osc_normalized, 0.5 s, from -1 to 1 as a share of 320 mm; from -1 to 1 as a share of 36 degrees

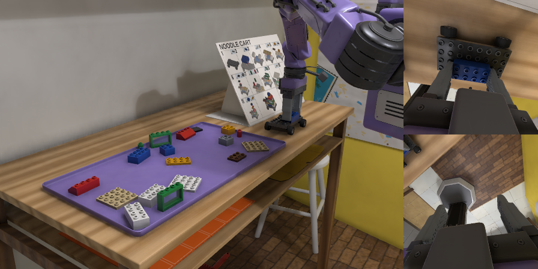R 398 -257 303, 0 0 -100, 0 -100 0, 94. L 530 -8 53, 0 0 -100, 41 -91 0, 62. Camera -408 861 424, 82 -47 -34, -49 -87 0

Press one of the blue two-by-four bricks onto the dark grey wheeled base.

[0.000, 0.000, 0.000, 0.000, 0.000, 0.000, -1.00, -0.001, 0.001, 0.022, -0.007, -0.012, 0.000, -0.62]
